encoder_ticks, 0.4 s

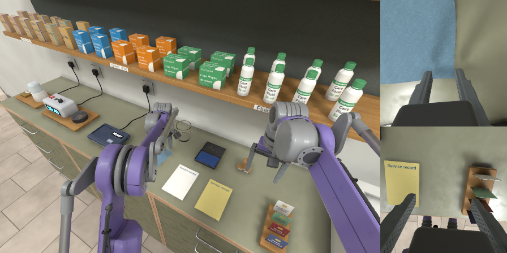R joints -23 13 86 -3 83 23, 450 13 212, 0 0 -100, 0 -100 0, 80. L joints 26 34 108 3 83 55, 501 441 33, 0 0 -100, 99 -14 0, 32. Torso joints 291. Camera 31 42 726, 65 37 -67, 50 -87 0
1791,2196,3023,2015,2992,2307,80,2349,2433,3275,2085,2995,2676,32,291

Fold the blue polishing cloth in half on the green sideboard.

1791,2197,3023,2015,2993,2307,80,2347,2430,3289,2085,2995,2677,32,291
